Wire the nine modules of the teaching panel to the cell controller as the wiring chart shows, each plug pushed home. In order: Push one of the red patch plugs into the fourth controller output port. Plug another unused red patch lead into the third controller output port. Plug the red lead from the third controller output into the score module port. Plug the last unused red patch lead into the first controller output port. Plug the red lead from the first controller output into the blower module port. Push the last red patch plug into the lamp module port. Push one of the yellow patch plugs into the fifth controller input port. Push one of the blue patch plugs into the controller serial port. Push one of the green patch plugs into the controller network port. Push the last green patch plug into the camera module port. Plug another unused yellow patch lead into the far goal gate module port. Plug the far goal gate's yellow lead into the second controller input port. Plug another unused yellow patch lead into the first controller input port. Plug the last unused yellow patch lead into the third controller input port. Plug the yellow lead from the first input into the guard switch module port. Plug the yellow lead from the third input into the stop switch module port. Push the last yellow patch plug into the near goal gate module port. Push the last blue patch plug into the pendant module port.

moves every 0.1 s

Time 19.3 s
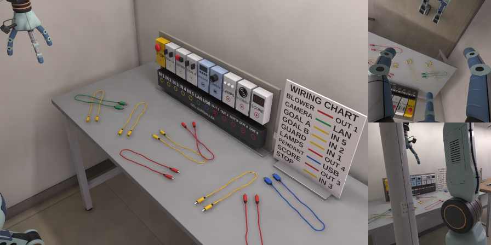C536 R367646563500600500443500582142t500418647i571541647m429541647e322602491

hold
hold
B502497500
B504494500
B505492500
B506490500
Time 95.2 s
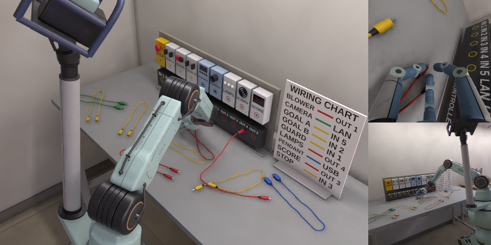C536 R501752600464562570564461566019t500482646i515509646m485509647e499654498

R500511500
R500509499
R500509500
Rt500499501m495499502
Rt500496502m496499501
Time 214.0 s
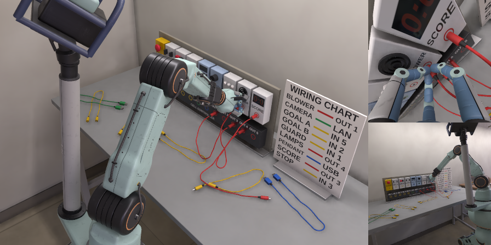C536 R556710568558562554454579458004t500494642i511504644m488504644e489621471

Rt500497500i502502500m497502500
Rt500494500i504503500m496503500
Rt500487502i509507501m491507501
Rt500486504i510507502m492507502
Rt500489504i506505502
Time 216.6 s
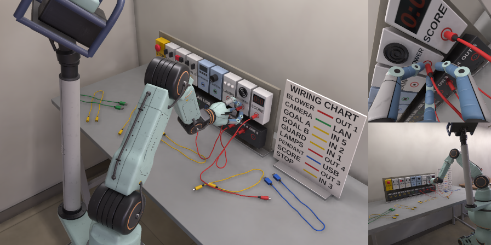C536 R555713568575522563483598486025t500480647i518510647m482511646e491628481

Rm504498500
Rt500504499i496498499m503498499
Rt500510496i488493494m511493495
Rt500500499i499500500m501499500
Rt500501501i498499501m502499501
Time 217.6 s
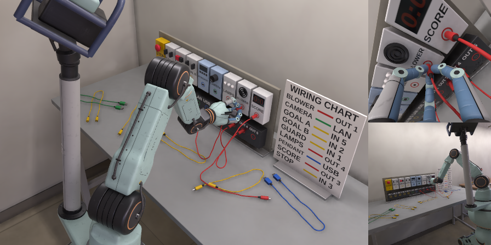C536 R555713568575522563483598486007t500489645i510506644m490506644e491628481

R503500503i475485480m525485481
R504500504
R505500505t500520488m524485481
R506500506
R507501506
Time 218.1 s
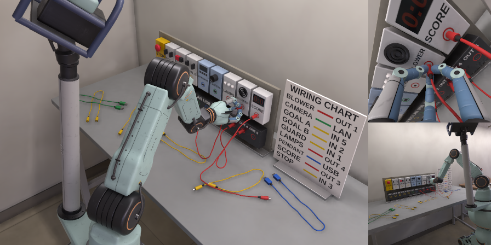C536 R555712569575522563483598486007t500489644i509507644m490506644e491628481

R507501505
hold
hold
R501501502
R498500499
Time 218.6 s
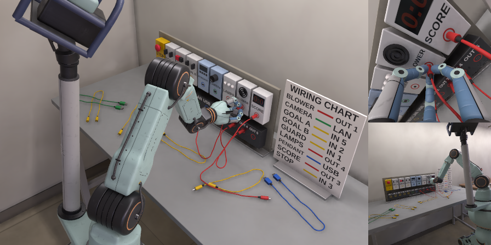C536 R556712569575522563483598486007t500489644i509506644m490506644e491629481

R498500499
R498500499
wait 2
R499500499t500511494i486492492m513492492
R499500500t500501500i499500500m501500500
Rt500498500i502501500m498501500
R500500500t500496500i503502500m497502500
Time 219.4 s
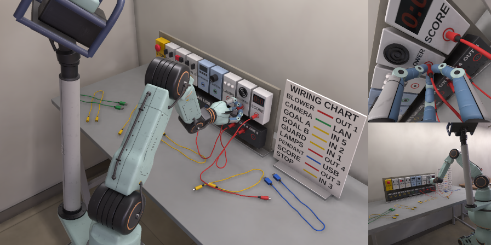C536 R555712568575522563483598486010t500487646i511507645m489507645e491628481

Rt500490500i508504500m492505500
Rt500488501i510506501m490506501
Rt500492501i508504501m492504502
hold
R500499500i502501501
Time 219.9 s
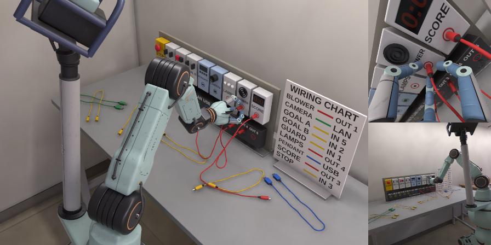C536 R555712568575522563483598486032t500475646i521512646m479512646e491628481

R497494498
R494487494i499500500m501500500
R490479490500501501500i499500500
R486476485501502503500m501500500
R482475478502504505500t500503499i496497498m504497498
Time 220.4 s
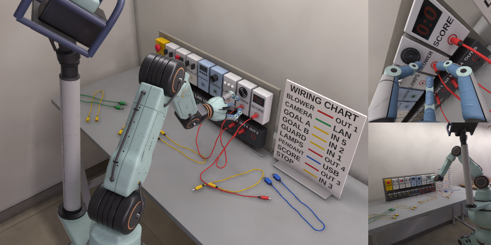C536 R551704564575523562481597487032t500475646i521512646m479512646e487621474

R481477471503507507500t500504500i497498500m503498500
R483483466503509509500t500502499i497498499m503498499
R489492464502510509500t500503501i498499501m502499501
R499502462500510507500t500501500i498499500m502499500
R508510461498510505500t500505499i494497498m506497498
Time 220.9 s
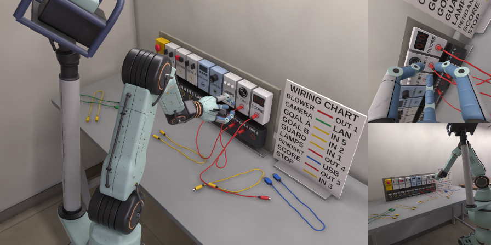C536 R544698545580532551466594495024t500480646i517510646m483510646e480611460

R513512461497511505500t500501500i499499500m501500500
R514512461497511505500t500503499i496498498m504498498
R513513460497511505500t500499501i501501501m499501501
R512513461497511505500t500503499i497498499m503498499
R512513461498512505500t500499500i502501501m498501501
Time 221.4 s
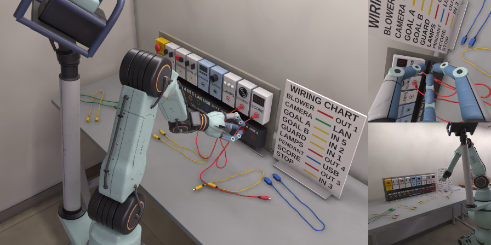C536 R551705523585541533457590498018t500482646i514508645m486509645e480609454

R512515462498512505500t500503499i497498499m503498499
R513522468496512505500t500499501i501500501m499500501
R514529474495512506500t500503500i496498499m503498499
R514534479495512506500t500506498i493496497m507496497
R512534481496512506500t500500501i500500501m500500501
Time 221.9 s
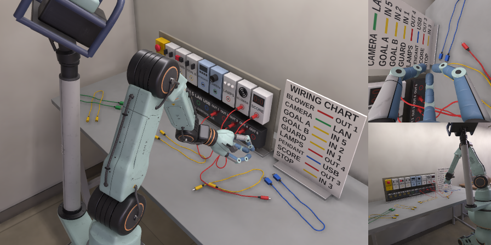C536 R559719506585552511448585503011t500485645i511506645m489507644e485612458

R511534480496512506500t500502499i498499499m503498499
R512535479496512506500t500497502i505503503m495503503
R513536479496511506500
R513536481497511505500
R509533486498508503500
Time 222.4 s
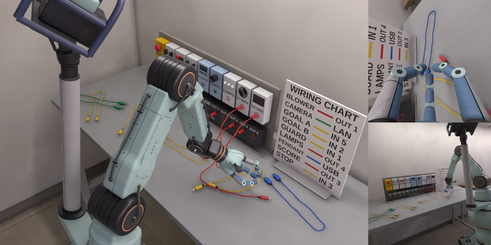C536 R565738494579560489440580510015t500484647i513508646m486508646e496622469

R504529492499504501500
R500522497
R500516499
R500508500
R500502500
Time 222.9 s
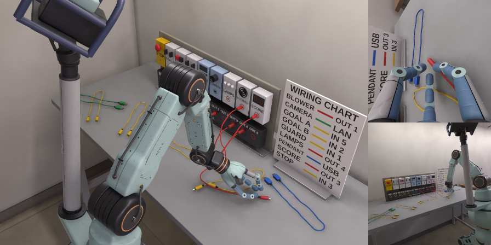C536 R566749492578561486440579511016t500484647i514508647m486508647e502629475

hold
hold
R509504498500500501500
R518507496
R516508496
R509508497500499500500
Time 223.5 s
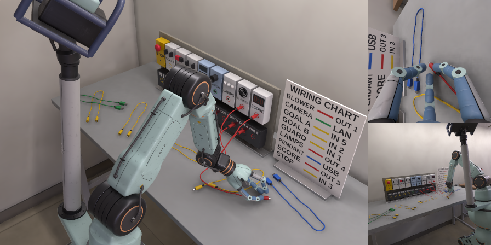C536 R572752491577562486439579511016t500484647i514508647m486508647e505632474

R503509498
R501509499
R500508500
R499508501
R500506500
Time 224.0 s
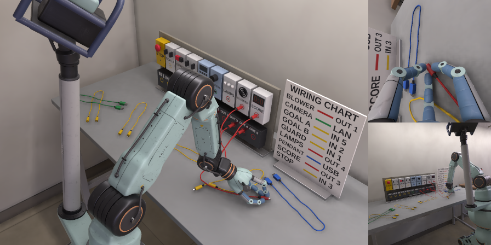C536 R572755490578561487439579511014t500484647i514504645m486504645e507635476

Ri501505501
Ri501506502m499506502
Ri501507502m498507502
Ri501508502m498508502
Ri502509503m498509503
Rt500501500i500507502m500507502
Rt500504499i496503500m504503500
R501504500t500507497i492500497m508500497
Rt500508496i490499496m510499496
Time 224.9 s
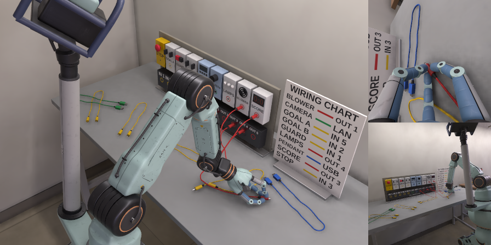C536 R572756490578562487439579510009t500488645i513502645m488502644e507635476

Rt500506497i490499496m510499496
Rm509500497
hold
Ri491500497
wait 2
R500494500
R500485500
R498475502500499500500t500502500i490498496m509498496
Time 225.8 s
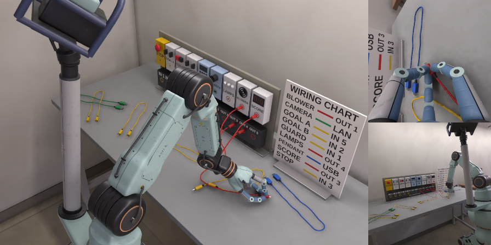C536 R572752490578562487439579510006t500491644i512503645m488503645e506633475

R494468505500497500500i490498495m510497495
R487465511500494501500t500500501i489498495
R482465516500492501500t500500499m510498495
R479466519501491501500t500500499i490498495
R478468519501490500500i491499496m508499496
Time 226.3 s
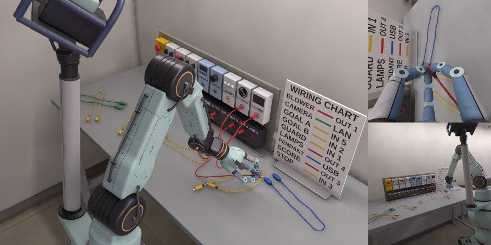C536 R564733498578563498437578503006t500491644i512503645m488503645e494619465

R477468521501489500500i490498495m510498495
R476470524501489500500
R477477528501489501500
R476482532501488501500i489498495m511498495
R476484534501487501500
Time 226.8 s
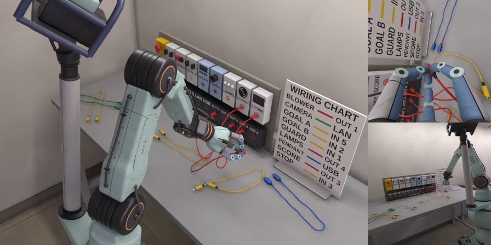C536 R550719514576563516438578490006t500491644i512503645m488503645e483611456

R476483535501487501500t500500501
R476483534501488500500
R477484533501488500500
R478485534501488500500
R479486535500488500500m511499495
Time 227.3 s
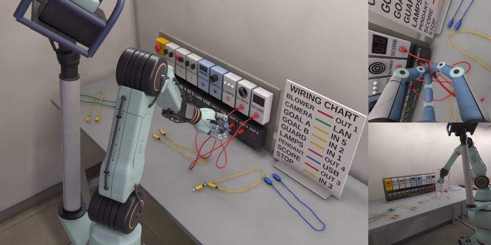C536 R537711533570563533442578477006t500491645i512503645m488503645e478609454

R481490537500488500500
R484494540500489500500
R488497542500490500500
R490498541500491500500t500499500i489499495
R492500543500491500500
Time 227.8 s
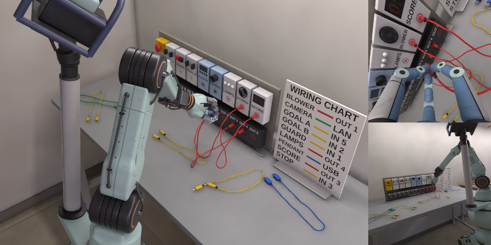C536 R530708556563563545447578466006t500491644i512503645m488503645e477611461

R495502544500491499500
R505505543500493499500
R516506539500496499500
R521505531500498499500
R522503524t500503498i491499496m509498496
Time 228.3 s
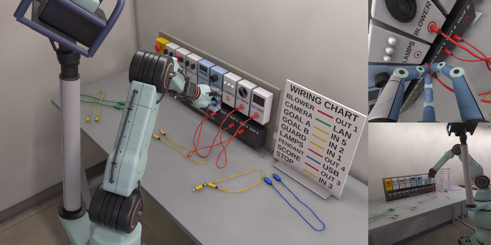C536 R535711577560563550451578460007t500490644i512503645m488503645e481620475

R518501516
R514500510
R507500505i491498496
R502500501t500501500
hold
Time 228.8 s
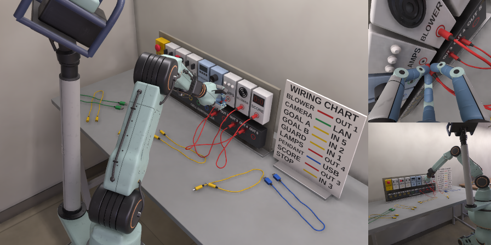C536 R540711580560562550452578461006t500492643i512503645m488503645e484623479

R500500500500499499500
Ri490499496
R500500500500500500500
hold
hold
Ri490498495m510499496
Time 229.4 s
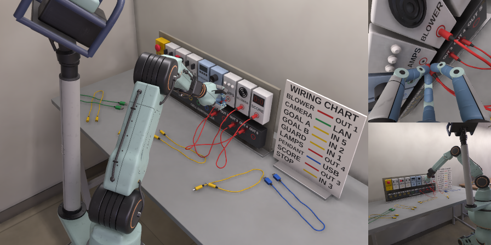C536 R540711580560562550452578460006t500492644i512503645m488503645e484623479

hold
R501499500
R502498501m510498495
R503498502
R502499501501500500500
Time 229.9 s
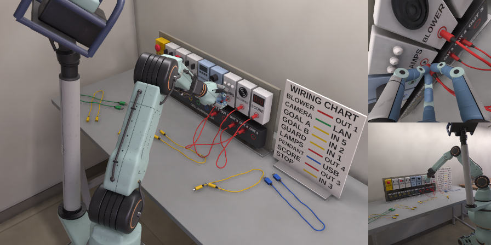C536 R541710581560562550452578460006t500492644i512503645m488504645e484624479

Ri490499495
hold
hold
R501501502t500500501
R502502504m511499495
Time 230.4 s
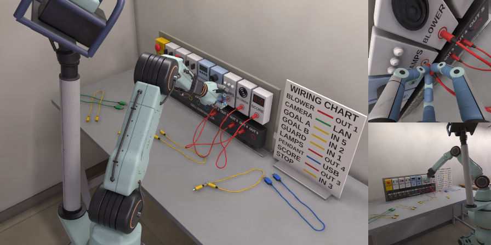C536 R541710581560562551452579461006t500492644i512503645m488504645e484624479

R501502504
R500502503t500500499
R501501502t500499500i490499496m509499496
R502500502i491500496
R502500502i489499495m510499495
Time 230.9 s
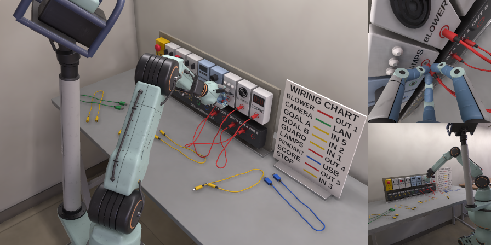C536 R542711583560562551452579461006t500491644i512504645m488504645e484625481

hold
Ri490497495m511498495
hold
hold
R503500501
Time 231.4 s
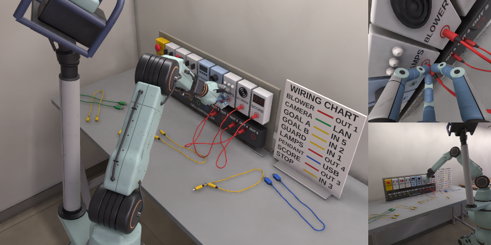C536 R542711583560562551452579461006t500491644i512504645m488504645e484625481

R504499501t500503498i486496493m514496493
R504499501t500504498i486495493m515496492
R505499502m515495492
R505500503t500502499i485495492
Rm515495492
